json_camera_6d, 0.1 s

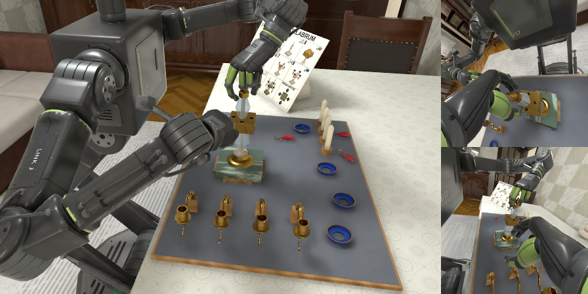R -32 -8 752, -15 43 89, 59 -68 43, 53, tips 15 13 124, 24 80 126, 6 81 125, -10 40 66, -21 39 60. L 61 -140 889, -1 84 55, 88 -25 40, 42, tips 15 -19 124, 24 -76 126, 7 -76 125, -10 -41 66, -21 -39 60. Base. Camera 616, 1 -84 -54
{"right": {"position": [-0.032, -0.008, 0.752], "rotation": [-0.793, -0.590, 0.154, 0.591, -0.681, 0.433], "gripper": 0.053, "thumb": [0.015, 0.013, 0.124], "index": [0.024, 0.080, 0.126], "middle": [0.006, 0.081, 0.125], "ring": [-0.010, 0.040, 0.066], "little": [-0.021, 0.039, 0.060]}, "left": {"position": [0.061, -0.140, 0.889], "rotation": [-0.472, -0.487, 0.734, 0.881, -0.248, 0.402], "gripper": 0.042, "thumb": [0.015, -0.019, 0.124], "index": [0.024, -0.076, 0.126], "middle": [0.007, -0.076, 0.125], "ring": [-0.010, -0.041, 0.066], "little": [-0.021, -0.039, 0.060]}, "base": [0.000, 0.000, 0.000]}

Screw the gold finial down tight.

{"right": {"position": [-0.032, -0.008, 0.752], "rotation": [-0.793, -0.590, 0.154, 0.591, -0.681, 0.433], "gripper": 0.053, "thumb": [0.015, 0.012, 0.124], "index": [0.024, 0.080, 0.126], "middle": [0.006, 0.080, 0.125], "ring": [-0.010, 0.040, 0.065], "little": [-0.021, 0.039, 0.060]}, "left": {"position": [0.061, -0.140, 0.888], "rotation": [-0.781, -0.350, 0.517, 0.624, -0.418, 0.660], "gripper": 0.043, "thumb": [0.015, -0.018, 0.125], "index": [0.024, -0.076, 0.126], "middle": [0.007, -0.076, 0.125], "ring": [-0.010, -0.041, 0.066], "little": [-0.021, -0.039, 0.060]}, "base": [0.000, 0.000, 0.000]}
